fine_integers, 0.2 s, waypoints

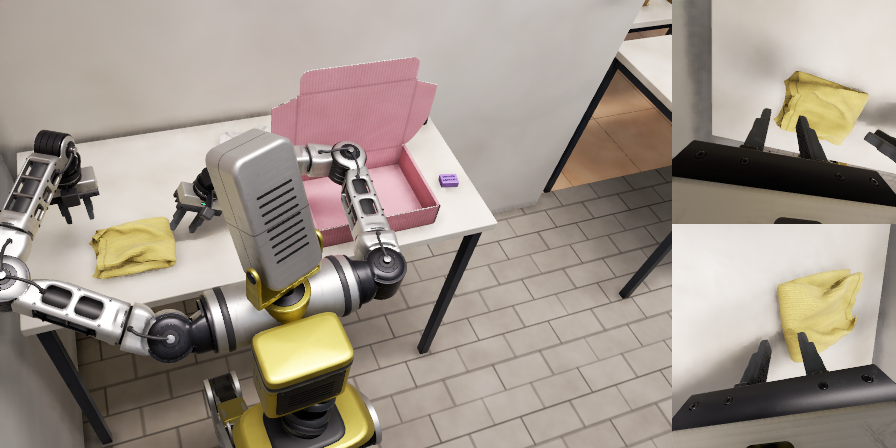R 401 126 61, 3 50 -86, 5 86 50, 38. L 439 342 136, 0 0 -100, -1 -100 0, 36. Base. Camera -536 227 1196, 56 -31 -77, -38 -92 9
40102,12611,6059,874,30173,8119,3836,43864,34242,13599,-31411,212,49,3595,0,0,0

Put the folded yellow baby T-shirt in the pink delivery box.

40354,13688,4839,875,30176,8115,3836,43919,34189,13565,-31409,207,42,3662,3,-7,1
